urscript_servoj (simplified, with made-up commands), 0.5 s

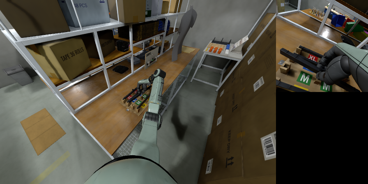R joints 25 49 68 38 -102 -44, 739 -158 126, -10 15 -98, 82 58 1, 6, tips 20 43 149, 31 68 150, 8 68 150, -14 52 67. Torso joints 634. Base. Head -10 43. Camera 112 -15 731, 72 -13 -68, -18 -98 0
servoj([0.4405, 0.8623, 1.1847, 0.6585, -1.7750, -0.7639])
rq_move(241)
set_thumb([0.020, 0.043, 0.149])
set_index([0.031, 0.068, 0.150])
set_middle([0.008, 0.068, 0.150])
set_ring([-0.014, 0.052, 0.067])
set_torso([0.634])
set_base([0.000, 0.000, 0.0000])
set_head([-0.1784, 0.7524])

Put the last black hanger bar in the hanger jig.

servoj([0.4455, 0.9336, 0.9352, 0.6662, -1.6917, -0.9657])
rq_move(255)
set_thumb([0.021, 0.061, 0.143])
set_index([0.029, 0.059, 0.146])
set_middle([0.007, 0.059, 0.146])
set_ring([-0.013, 0.052, 0.067])
set_base([0.000, 0.000, 0.0002])
set_head([-0.1803, 0.7526])
